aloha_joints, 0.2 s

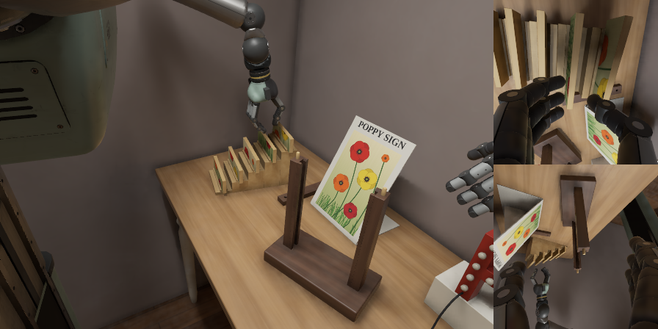R joints 103 13 -142 53 -34 76 -63, 627 -112 1130, -38 48 -79, -78 -62 0, 126, tips 0 -75 145, 23 74 147, 0 74 147, -23 74 147. L joints 75 73 -97 96 -58 -9 -70, 502 468 974, 18 -2 -98, 98 1 18, 28, tips 0 24 145, 23 -22 146, 0 -22 147, -23 -22 147. Torso joints 908. Base. Camera 173 -411 1399, 24 82 -53, 96 -28 0
[1.305, 1.283, -1.692, 1.670, -1.019, -0.164, -1.217, 0.22, 0.000, 0.024, 0.145, 0.023, -0.022, 0.146, 0.000, -0.022, 0.147, -0.023, -0.022, 0.147, 1.806, 0.223, -2.484, 0.922, -0.590, 1.319, -1.106, 1.00, 0.000, -0.075, 0.145, 0.023, 0.074, 0.147, 0.000, 0.074, 0.147, -0.023, 0.074, 0.147, 0.908, 0.000, 0.000, 0.000]

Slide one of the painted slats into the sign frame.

[1.284, 1.260, -1.704, 1.647, -1.002, -0.173, -1.257, 0.22, 0.000, 0.023, 0.145, 0.023, -0.022, 0.146, 0.000, -0.022, 0.147, -0.023, -0.022, 0.147, 1.808, 0.224, -2.483, 0.925, -0.591, 1.318, -1.106, 1.00, 0.000, -0.075, 0.145, 0.023, 0.074, 0.147, 0.000, 0.074, 0.147, -0.023, 0.074, 0.147, 0.908, 0.000, 0.000, 0.000]
